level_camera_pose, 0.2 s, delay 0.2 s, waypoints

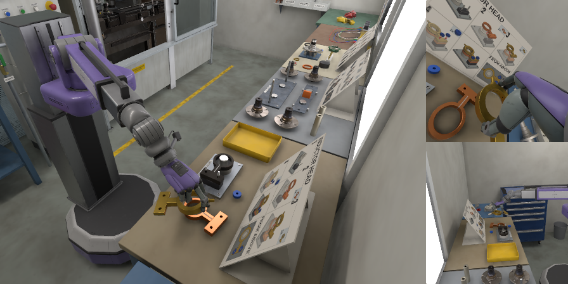R -37 603 484, 10 99 -11, 80 -15 -58, 80, tips 14 2 123, 24 97 121, 6 96 123, -8 29 64, -17 31 56. Camera 1594, 3 62 78, 100 -4 0
R491651371510599489580485442080t500500500i500500500m500500500r500500500l500500500

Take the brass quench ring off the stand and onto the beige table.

R486659360499600495570497428066t503557480i498472502m500463493r500500499l500500501
